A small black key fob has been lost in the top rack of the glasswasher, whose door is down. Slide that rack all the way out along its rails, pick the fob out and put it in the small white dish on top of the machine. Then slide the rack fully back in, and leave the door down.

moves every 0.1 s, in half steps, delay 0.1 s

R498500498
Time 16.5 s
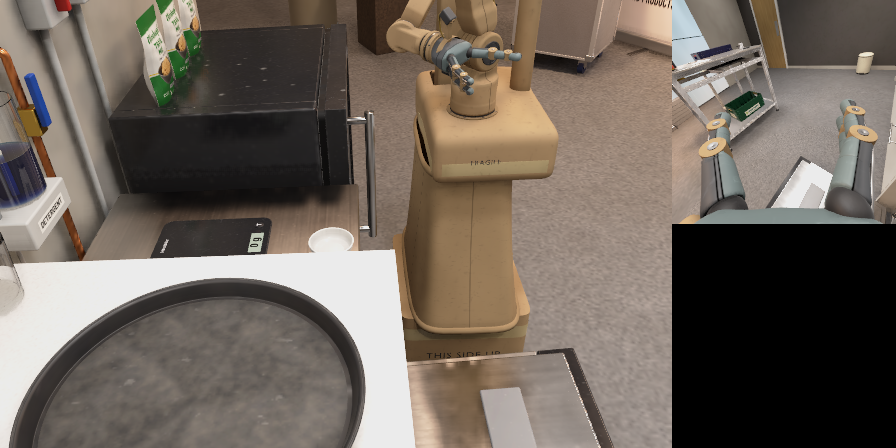C535 R563603511562507422422515439106t500437622i510562623m490562623e560563577

R494498496502506504500t500506500i500494500m500494500
R490496495507512512500t500512500i500489500m500489500
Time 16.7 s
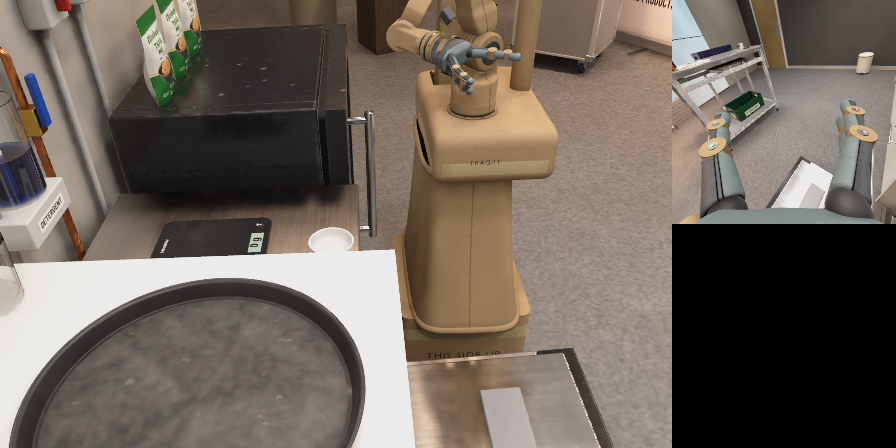C535 R563603511561508421421514441106t500438623i510561624m490561624e561562578

R483494491513520519500t500511500i500489500m500489500
R477492488518528527500t500510499i500490499m500490499
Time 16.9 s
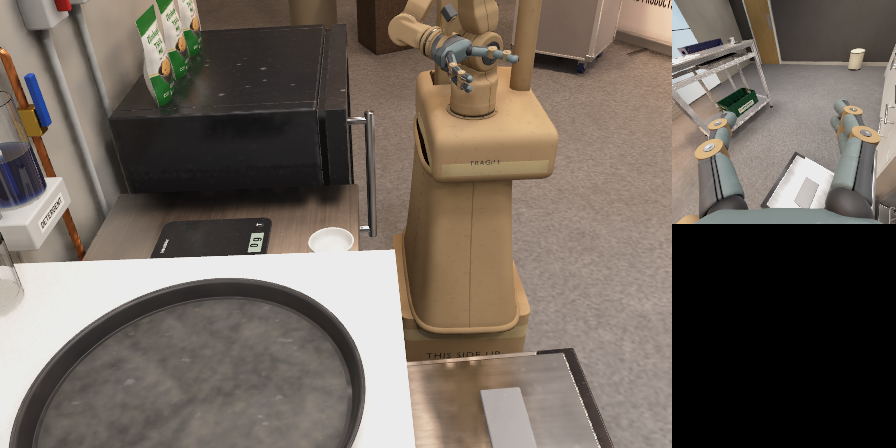C535 R562602511556514419418512445095t500445623i510554624m490554624e563562579

R471494486520534533500t500507499i500490499m500490499
R467496482523538537500t500506500i500489500m500489500
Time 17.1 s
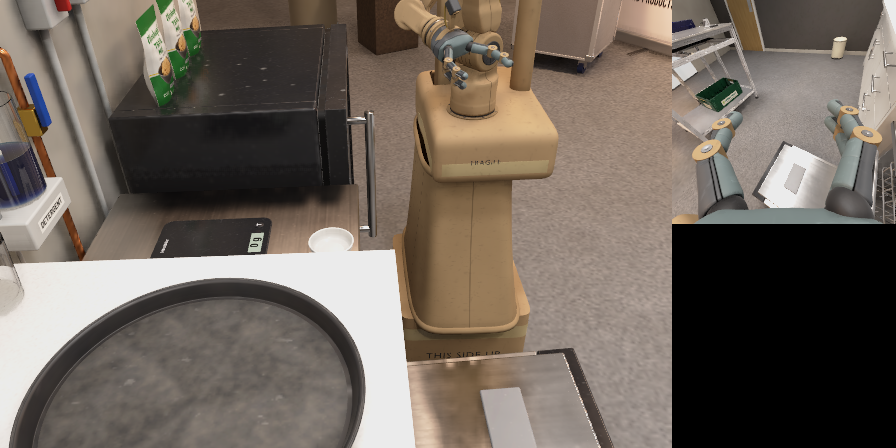C535 R559602509545526414411506455083t500451622i510548623m490548623e569561583

R463498480527538538500t500505500i500488500m500488500
R459504481527538538500t500506500i500488500m500488500
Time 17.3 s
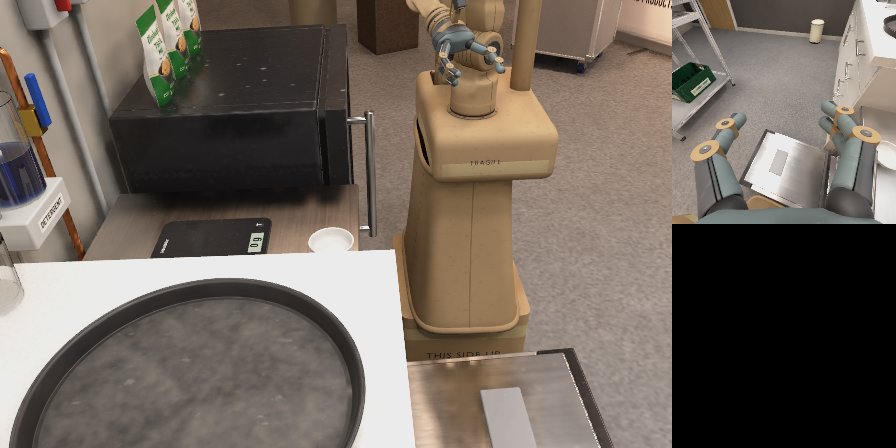C535 R554602507523542412404494472071t500455622i510540623m490540623e578562591

R459510481525534538500t500507500i500488500m500488500
R463512480524530534500t500508500i500490500m500490500
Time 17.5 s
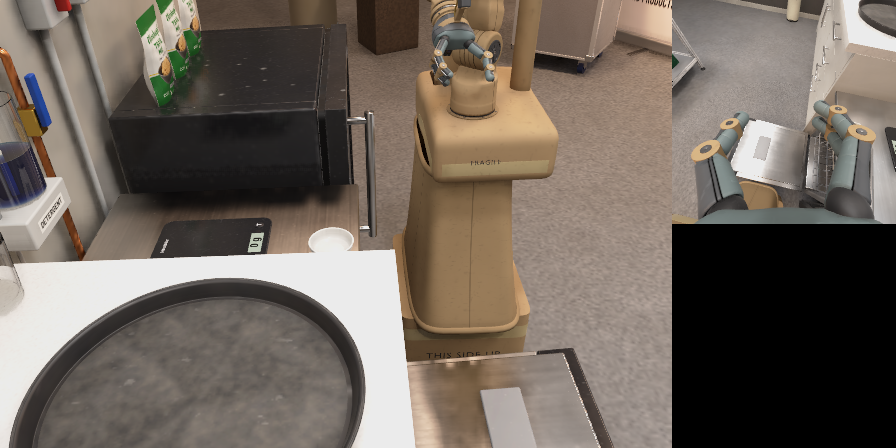C535 R550603505509550414403485481063t500457622i510534623m490534623e579562592

R465514480522526531500t500509500i500495500m500495500
R469516482518520527500t500509500i500496500m500496500
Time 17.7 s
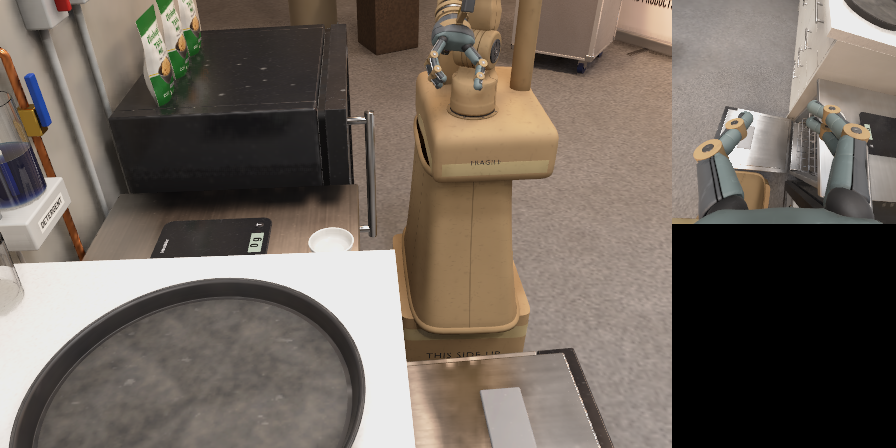C535 R545604503490559420404472491050t500463622i510528623m490528623e577562594

R471518484518516523500t500509500
R473520486517516519500t500503500i500496500m500496500
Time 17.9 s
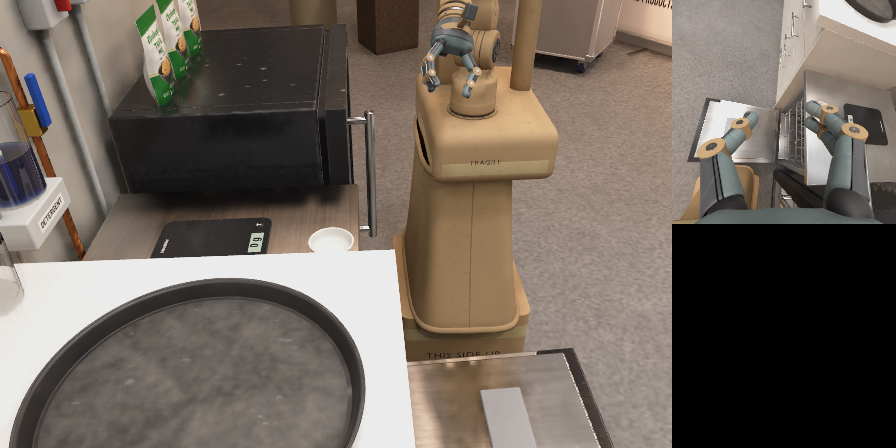C535 R542606501480563425407464494044t500469622i510527623m490527623e575561591

R471524486515516519500t500511498i500489498m500489498
R469528484515516521500t500501500i500499500m500499500
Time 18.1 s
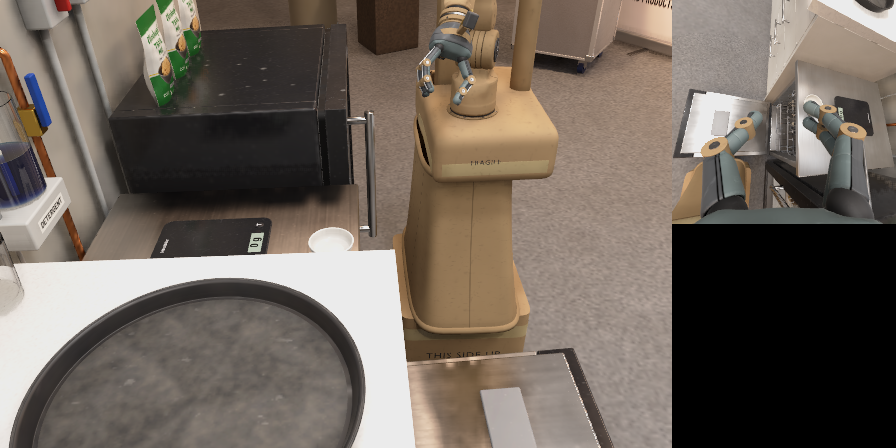C535 R540608500473565429409459497040t500470622i510525623m490525623e574561590

R467534482520516523500t500502500i500502500m500502500
R463540480522518525500
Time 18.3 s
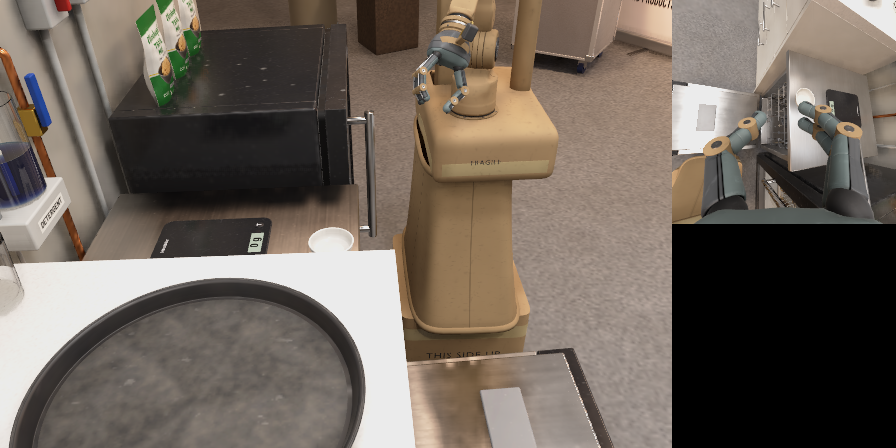C535 R536612499464567435412452499033t500474622i510522623m490522623e572561586

R458548479522520529500
R456556479522520531500
